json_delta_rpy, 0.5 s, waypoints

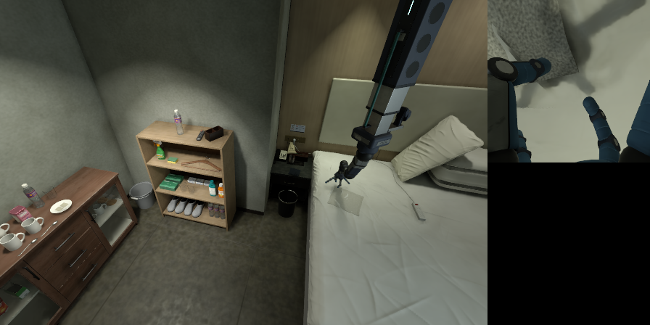R 242 330 27, 0 0 -100, 42 91 -1, 63, tips 0 -39 147, 114 0 129, 0 39 146, -114 0 130. Base. Camera -1243 -866 1529, 29 75 -60, 93 -37 0

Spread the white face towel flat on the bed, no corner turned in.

{"arm": {"position": {"x": 2.3, "y": 5.2, "z": 62.0}, "rotation": {"roll": 8.1, "pitch": -5.8, "yaw": -0.5}, "index": {"index_x": 0.4, "index_y": 0.0, "index_z": -0.3}, "middle": {"middle_x": 0.1, "middle_y": 0.2, "middle_z": 0.1}, "ring": {"ring_x": -0.4, "ring_y": 0.0, "ring_z": -0.4}}, "base": {"forward": 0.1, "left": 0.2, "turn_left": 0.0}}
